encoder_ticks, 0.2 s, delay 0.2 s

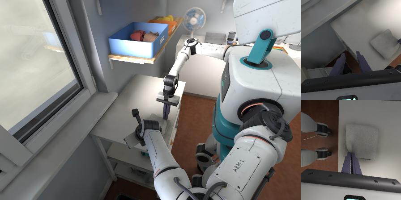R joints 85 29 -107 109 -100 63 -3, 394 -52 828, 1 17 -98, 100 -9 0, 4. L joints 108 64 -124 122 -112 43 36, 489 217 917, 45 -27 -85, -52 -85 -1, 44. Torso joints 376. Base. Camera 254 578 1545, 27 -70 -66, -94 -34 -2
3020,2382,831,3286,915,2768,2011,4,3277,2772,634,3435,772,2536,2456,44,376,0,0,2048

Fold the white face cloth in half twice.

3028,2388,836,3306,917,2777,2029,44,3277,2772,634,3435,772,2536,2456,44,376,0,0,2048
